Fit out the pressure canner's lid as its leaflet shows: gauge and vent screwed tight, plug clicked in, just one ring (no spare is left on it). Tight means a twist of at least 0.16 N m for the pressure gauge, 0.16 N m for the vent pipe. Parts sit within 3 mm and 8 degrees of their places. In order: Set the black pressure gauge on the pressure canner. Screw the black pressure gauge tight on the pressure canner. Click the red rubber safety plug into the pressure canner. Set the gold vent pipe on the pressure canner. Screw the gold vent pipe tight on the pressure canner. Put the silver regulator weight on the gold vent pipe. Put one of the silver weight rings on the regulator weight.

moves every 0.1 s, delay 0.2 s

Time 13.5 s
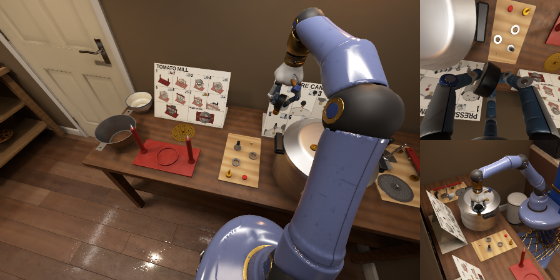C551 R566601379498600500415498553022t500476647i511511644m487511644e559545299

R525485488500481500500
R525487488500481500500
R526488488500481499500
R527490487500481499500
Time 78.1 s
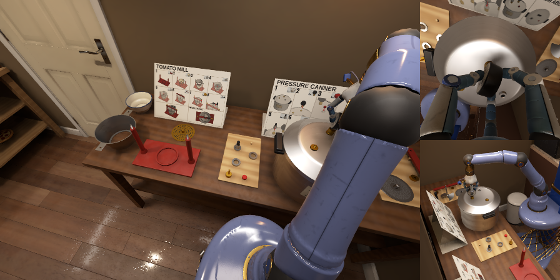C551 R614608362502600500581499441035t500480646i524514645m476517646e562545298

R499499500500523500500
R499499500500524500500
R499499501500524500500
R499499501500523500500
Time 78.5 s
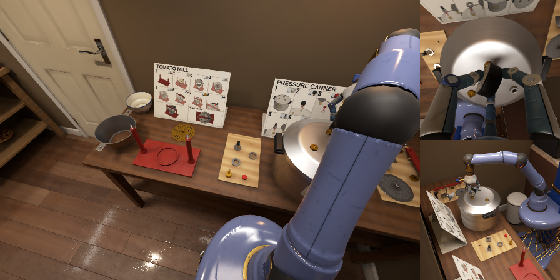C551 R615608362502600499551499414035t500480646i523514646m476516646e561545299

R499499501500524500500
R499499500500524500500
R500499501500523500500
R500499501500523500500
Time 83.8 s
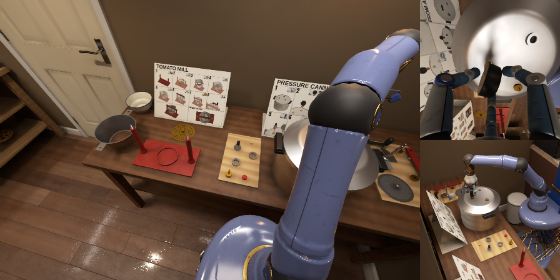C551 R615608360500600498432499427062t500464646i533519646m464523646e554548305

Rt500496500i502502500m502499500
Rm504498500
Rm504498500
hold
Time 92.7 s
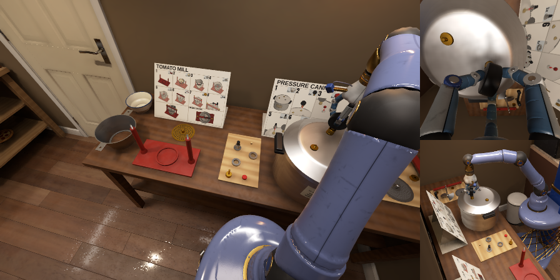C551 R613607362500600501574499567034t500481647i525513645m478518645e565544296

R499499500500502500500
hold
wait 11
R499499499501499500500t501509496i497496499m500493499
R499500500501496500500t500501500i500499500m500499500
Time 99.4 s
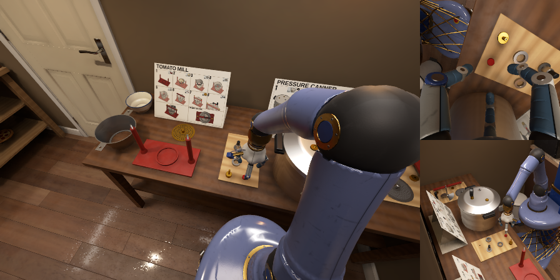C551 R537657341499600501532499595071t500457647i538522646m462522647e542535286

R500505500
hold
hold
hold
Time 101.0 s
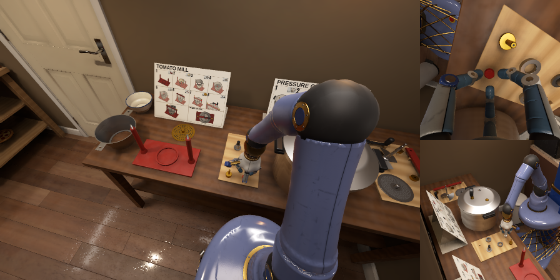C551 R537672342499600501532499595032t500477646i521512646m479512646e542541297

R500508500t500497501m498501501
R500505500
hold
hold
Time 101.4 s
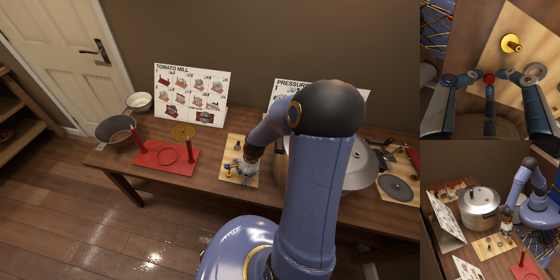C551 R536676342499600502532499595031t500476646i521512647m480512646e541543300

hold
R501500499t500504500i495497500m504498500
hold
Rt500505500i495497500m504498500
Rt500505500i495497500m504498500
Rt500504500i495497500m504498500
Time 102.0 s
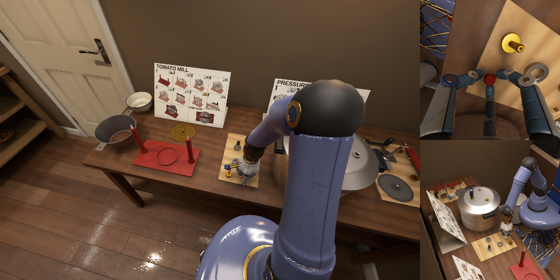C551 R537676342499600502532499595025t500479646i517510647m482510647e542543300

Rt500505500i495497499m504497500
Rt500502499i496498498m503498498
Rt500505497i493496495m507496496
Rt500506496i491495495m509495495
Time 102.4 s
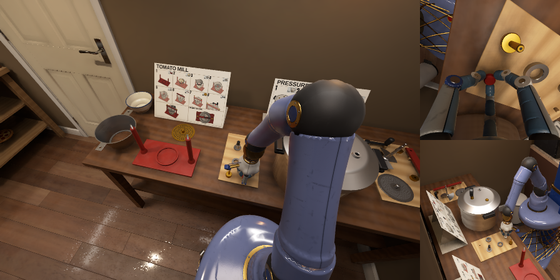C551 R537676342499600502532499595019t500483647i514508648m484509647e542543300

hold
Ri492495496m508496496
hold
Rt500506498
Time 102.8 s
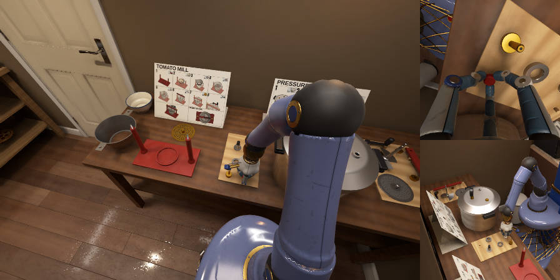C551 R537676342499600502532499595017t500483646i513508646m485509646e542543300

hold
hold
R500498499t500509496i489494494m511494494
R500496499i489493494m511493494
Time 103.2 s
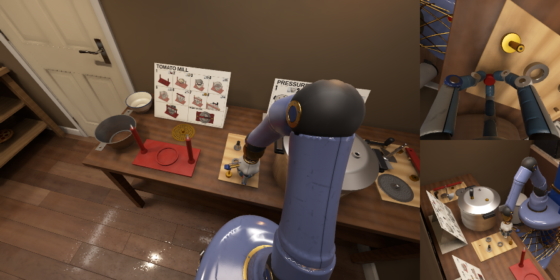C551 R537676342499600502532499595017t500483646i513508646m485509646e542543300

R499493500
R499490501t500509496
R499487501
R500484500
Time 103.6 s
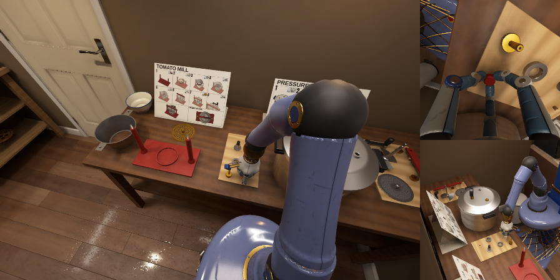C551 R536674341499600502532499595017t500483646i513508646m485508646e542542297

R500480499
R500477499
R501474500
R502472500
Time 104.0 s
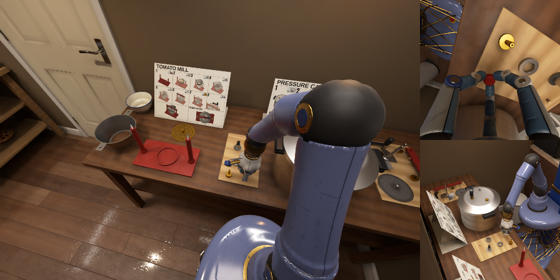C551 R536666341499600502532498595017t500483646i513508646m485508646e542538291

R503469498
R504467498
R505465499
R506463500
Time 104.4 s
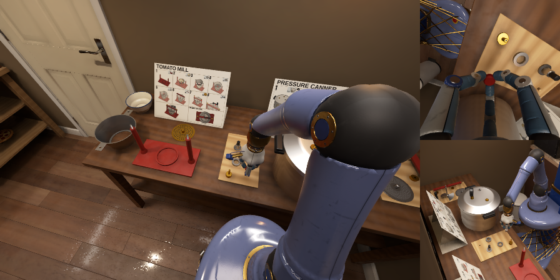C551 R537653341499600502532498595017t500483646i513507646m485508646e542533280

R508463499499499499500
R510465499499498499500
R513465499499497500500
R515465499499496500500
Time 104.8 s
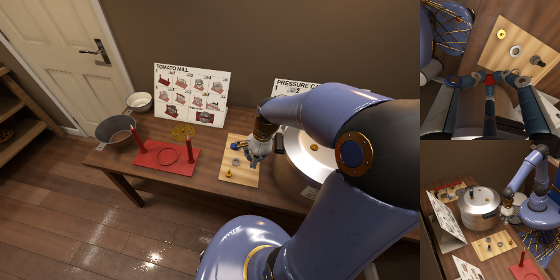C551 R540637340500600502531498595017t500483646i513507646m485508646e543531270

R517467497500496500500
R519469496500496500500
R521470496499495500500
R524471497499495500500
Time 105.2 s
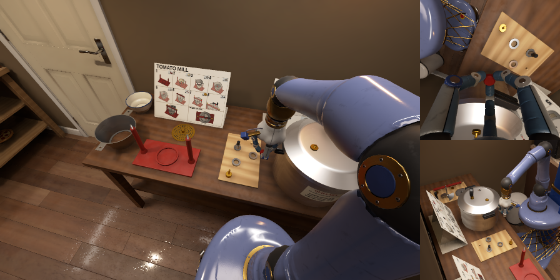C551 R547622339499600502526498597017t500483646i513507646m485508646e544529263

R528473498500495499500
R530476498500495499500
R532479498499496500500
R534482497499496500500
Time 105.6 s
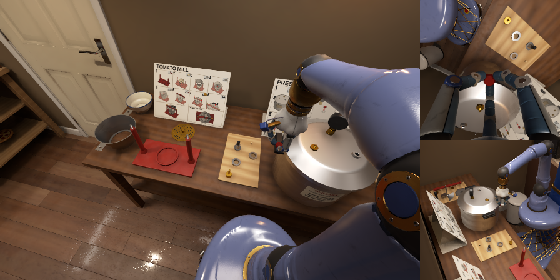C551 R558610338499600502518498598017t500483646i513507646m485508646e545529260

R536486497500495499500
R537490496500495499500
R538493496499495500500
R539495496499495500500
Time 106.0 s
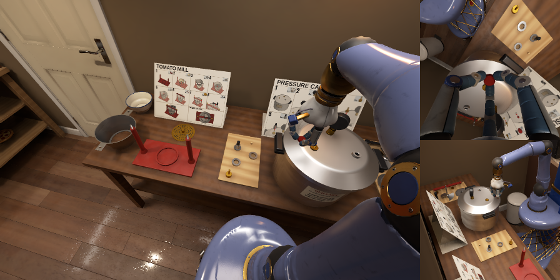C551 R574602336499600502511498599017t500483646i513507646m485508646e546529262

R538496496500496499500
R538497497500496499500
R538499498500495499500
R539501499500495499500
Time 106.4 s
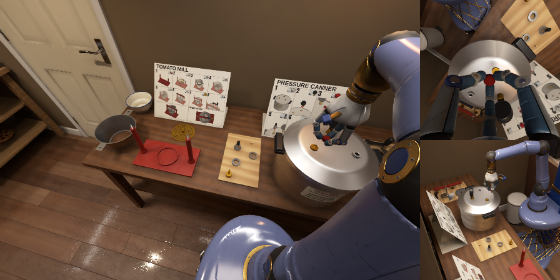C551 R590600335499600501504499600017t500483646i513507646m485508646e550530267

R538504499500496499500
R536507500500496499500
R533508500500495499500
R529508501501495500500
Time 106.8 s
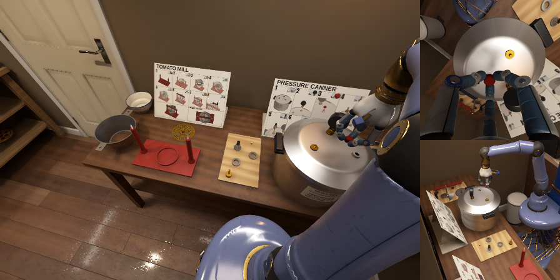C551 R607601334499600500497499600017t500483646i513507646m485508646e556533275

R524510502501496500500
R520512502500497499500
R515513501500498499500
R511513500
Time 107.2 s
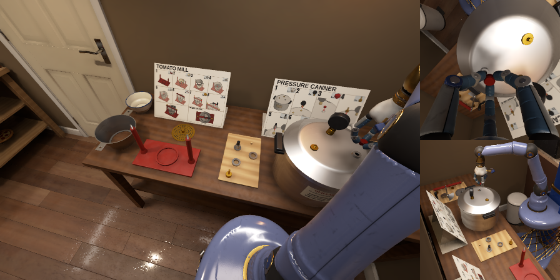C551 R619605334498600501490499600017t500483646i513507646m485508646e562536280

R507512500
R503510500
R500507500
R500504500
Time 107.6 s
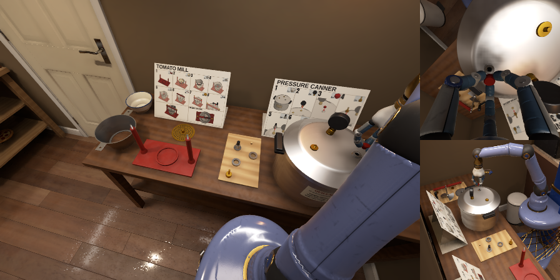C551 R623611334499600501489499599017t500483646i513507646m485508646e564537282

Rt500510495
hold
hold
R499500499t500512494i487491492m514491492
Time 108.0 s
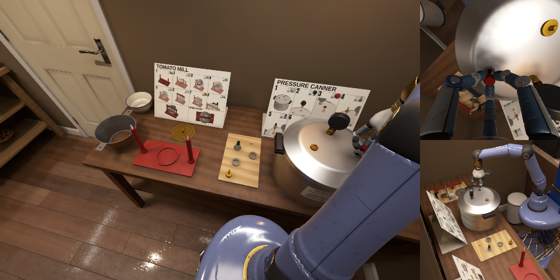C551 R624613334499600501489499599017t500483646i513508646m485508646e564537283

R499502499t500513494i486491492
R499503500m515490492
R499505500500499500500
R499506499
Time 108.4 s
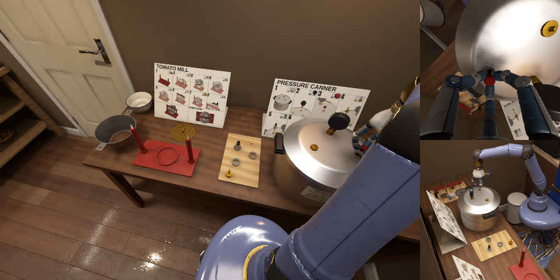C551 R623613334499600501489499599016t500484646i513508646m485508646e564537282

R500505499
R500504500
R500504500
R500504500
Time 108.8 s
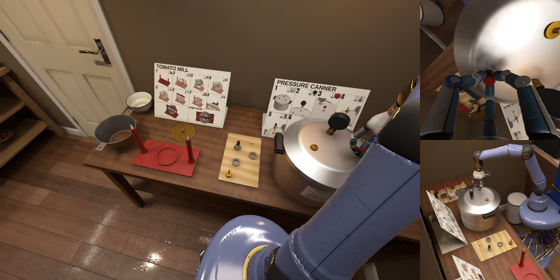C551 R623615334499600501488499599016t500484646i513508646m485508646e564537283

hold
R501502500
R501502499
R500502499
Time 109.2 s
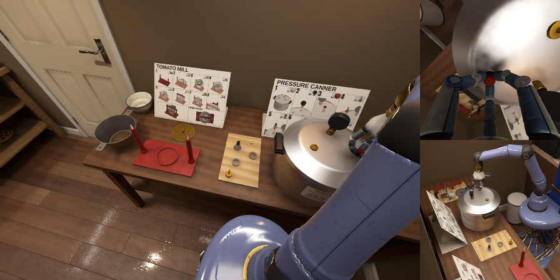C551 R623617334499600501488499599016t500484646i513508646m485508646e564537283

R500502500
hold
R500502500
R500502499
